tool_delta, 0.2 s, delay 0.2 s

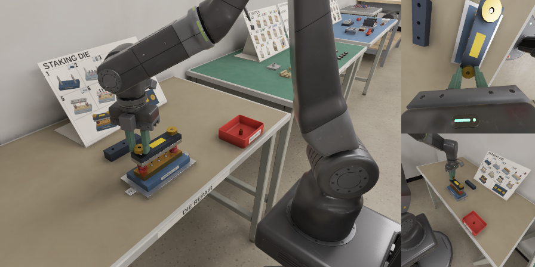R -160 418 578, 0 100 0, 96 0 -28, 29. Base. Camera 544, 0 54 84, 100 0 0

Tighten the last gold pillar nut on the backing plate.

R500500501500500596471 B500500500
